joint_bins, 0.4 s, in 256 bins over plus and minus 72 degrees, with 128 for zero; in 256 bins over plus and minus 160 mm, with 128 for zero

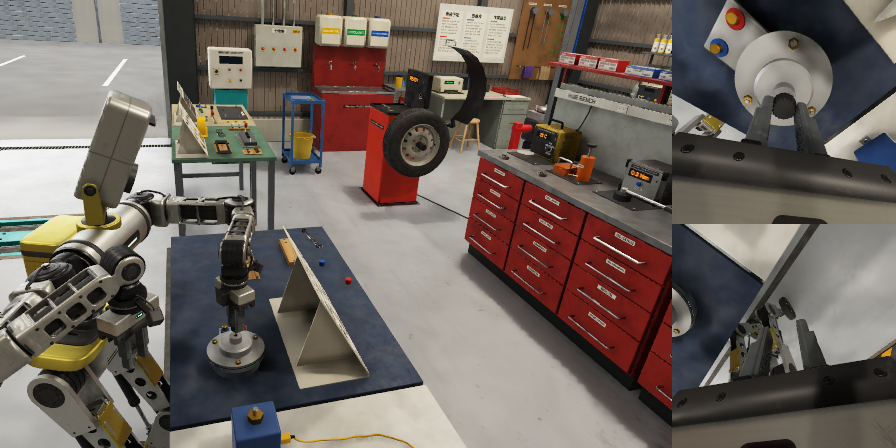R joints 103 87 -69 132 -66 114 -110, 263 -333 231, 0 0 -100, -35 -94 0, 29. L joints 93 4 -87 88 93 -93 130, 397 -62 128, 0 0 -100, 72 -69 0, 26. Torso joints 399. Base. Camera 657 -1073 886, -2 91 -41, 100 5 6

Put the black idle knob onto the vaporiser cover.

128 128 128 128 128 128 128 68 127 128 128 128 128 128 128 45 128 128 128 128
